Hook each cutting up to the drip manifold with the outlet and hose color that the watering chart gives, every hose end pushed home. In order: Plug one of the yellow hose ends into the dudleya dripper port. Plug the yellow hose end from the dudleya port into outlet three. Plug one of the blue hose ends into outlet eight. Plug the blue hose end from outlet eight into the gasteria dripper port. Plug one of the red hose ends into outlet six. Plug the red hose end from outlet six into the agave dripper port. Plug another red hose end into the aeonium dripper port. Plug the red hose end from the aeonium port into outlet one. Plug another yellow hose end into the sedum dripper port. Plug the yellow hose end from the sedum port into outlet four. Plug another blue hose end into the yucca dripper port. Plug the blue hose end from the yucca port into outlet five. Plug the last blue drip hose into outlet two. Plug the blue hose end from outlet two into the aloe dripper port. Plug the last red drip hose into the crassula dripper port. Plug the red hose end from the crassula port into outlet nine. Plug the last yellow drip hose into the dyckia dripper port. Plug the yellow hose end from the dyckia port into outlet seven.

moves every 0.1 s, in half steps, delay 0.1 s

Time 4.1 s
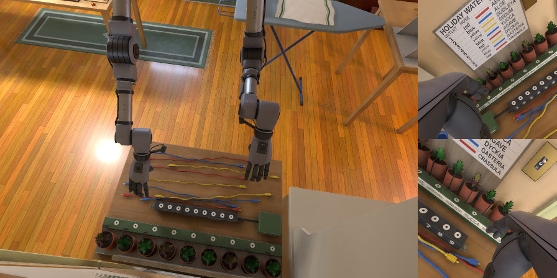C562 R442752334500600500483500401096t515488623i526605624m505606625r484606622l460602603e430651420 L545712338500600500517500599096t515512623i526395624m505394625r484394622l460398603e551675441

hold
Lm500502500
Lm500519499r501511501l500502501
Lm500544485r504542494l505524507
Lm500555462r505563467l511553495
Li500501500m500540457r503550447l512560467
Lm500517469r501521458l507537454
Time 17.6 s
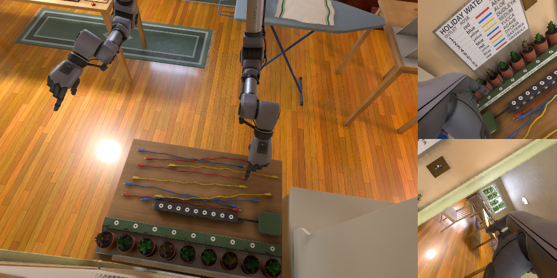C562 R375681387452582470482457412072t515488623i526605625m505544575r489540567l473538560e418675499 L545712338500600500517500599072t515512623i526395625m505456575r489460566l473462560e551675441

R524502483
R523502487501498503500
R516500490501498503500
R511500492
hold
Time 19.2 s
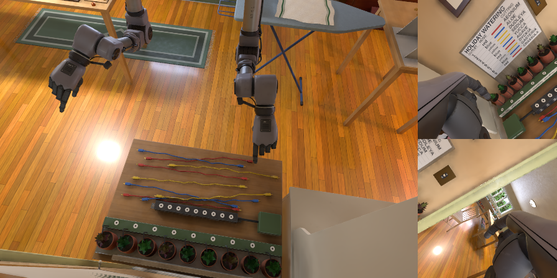C562 R383669379452585476485465408050t515502624i524590626m505544575r489540567l473538560e432678477 L549685342519597485515512598050t515498624i524410626m505456575r489460566l473462560e546676445

R509454478512500499500t500511500i499489500 L511396517482496477500t500489500i499511500
R507462481509500500500t500511500i499489500 L511406514484498478500t500489500i499511500
R506472488507500499500t500509500i499490500 L508430511490498484500t500491500i499510500
R505480491t500508500i499489500 L506452505494498490500t500492500i499511500
R502490496t500508500i500494500 L503476504t500492500i500506500
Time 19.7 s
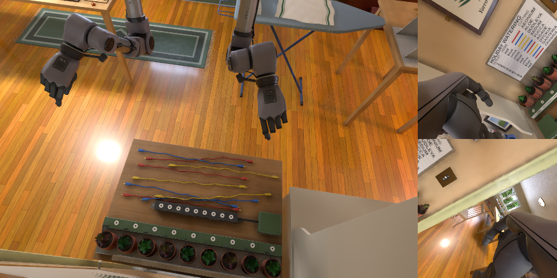C562 R386657373453587484485474405023t515520624i523572626m505544575r489540567l473538560e436674457 L553658345538588472516524596023t515480624i523428626m505456575r489460566l473462560e535674440

Rt500505500 L501492503499500497500t500495500
Rt500507498i499490497m500500499r500500499l500500499 Lt500493498i499510497m500500499r500500499l500500499
Rt500499500i500497500 Lt500501500i500503500
Rt500501500 Lt500499500
R500504500t500506499i499495499 L500504500t500494499i499505499
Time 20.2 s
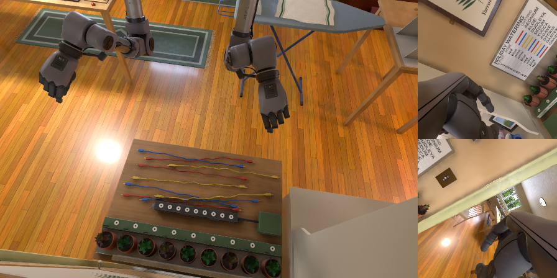C562 R386657373453587484485475404012t515527624i522562625m505544574r489540566l473538559e436674456 L553656345539587471516524596011t515473624i522438625m505456574r489460566l473462559e534674439

R500510500t501519495i498483493m500500497r500500497l500500498e499510497 L500512500t502481495i499517493m500500497r500500497l500500498e500510500
R500518500t500500501i500502500m500500501r500500501l500500501e498520495 L500520500t500500501i500498500m500500501r500500501l500500501e501520498
R500526500r500500501l500500501e498526495 L500526500l500500501e499528497
R500532500i501512504m500500502e499532497 L501530498m500500502r500500502e499532497
R500540500e499538497 L500538500e500538500
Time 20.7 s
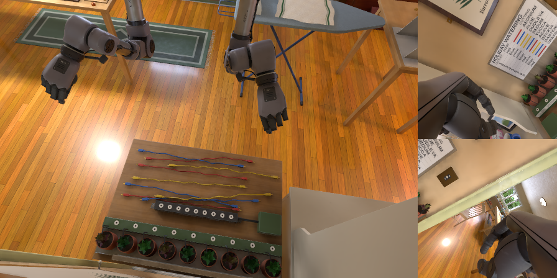C562 R386660373453587484485475404005t515532624i522561624m505544574r489540566l473538559e436678456 L553660345539587471516524596005t516468624i522439624m505456574r489460566l473462559e534678439

R500546500e500542500 L500546500e501544503
R500550500e500544504 L500552500e501544507
R500552500e500544504 L500554500e501546507
R500546500e499542502 L500546500e500544504
R500544500e500542500 L500542500e500542500
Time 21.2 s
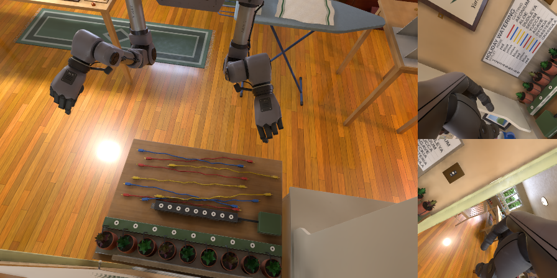C562 R386674373453587484485475404011t515528625i522565626m505544574r489540566l473538559e436691457 L553674345539587471516524596010t515472625i522436625m505456574r489460566l473462559e535691440

R500544500e500542500 L500544500e499542502
R500542500e499542497 L500542500e500542500
R500542500e499542497 L500542500e500542500
R500542500e500542500 L500542500e500542500
R500542500e499542497 L500542500e500542500
